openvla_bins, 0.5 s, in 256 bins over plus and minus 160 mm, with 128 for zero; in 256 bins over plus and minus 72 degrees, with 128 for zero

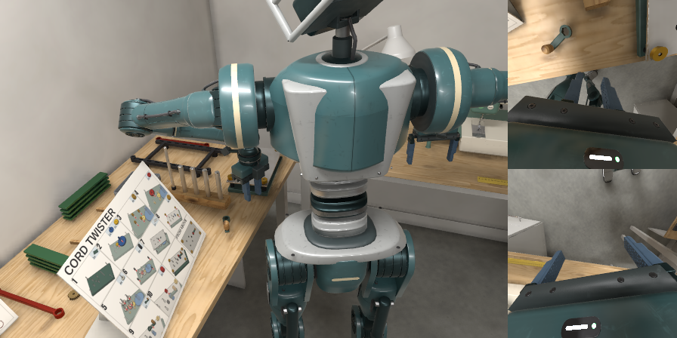R 529 -32 1259, 7 83 55, -100 8 2, 110. L -3 76 1289, 7 83 56, 72 -43 55, 34. Base. Camera 869, -7 -83 -55

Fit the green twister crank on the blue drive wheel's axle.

128 128 128 128 128 128 255 100 138 131 137 147 147 78 128 128 128
